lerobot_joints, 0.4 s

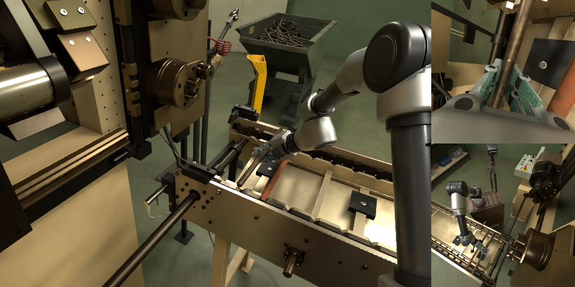R joints 15 34 101 76 32 -28, 910 -138 924, 62 37 -69, -50 -49 -72, 17. Camera 197 264 1486, 79 -26 -55, -27 -96 6
{"j1.pos": 14.8, "j2.pos": 33.7, "j3.pos": 101.2, "j4.pos": 76.0, "j5.pos": 32.3, "j6.pos": -28.1, "grip.pos": 15}

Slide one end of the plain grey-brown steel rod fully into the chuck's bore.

{"j1.pos": 14.1, "j2.pos": 29.7, "j3.pos": 100.9, "j4.pos": 70.4, "j5.pos": 32.8, "j6.pos": -21.0, "grip.pos": 0}
